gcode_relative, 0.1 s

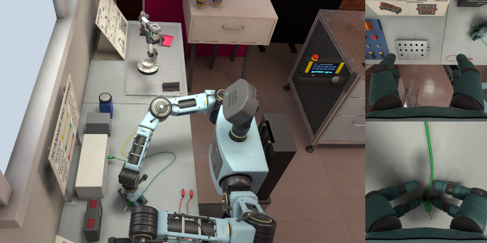R 451 61 -7, -4 -4 -100, -72 69 0, 22, tips 19 -19 109, 19 19 109, -19 18 108, -19 -18 108. L 396 428 387, 0 0 -100, 0 -100 0, 112, tips 19 66 131, 19 -66 131, -19 -66 131, -19 66 131. Base. Camera 390 742 1358, -11 -64 -76, -99 6 9

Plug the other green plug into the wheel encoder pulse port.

T1 G91 G1 X0.0 Y0.0 Z0.0 A0.0 B0.0 C0.0 S22.0
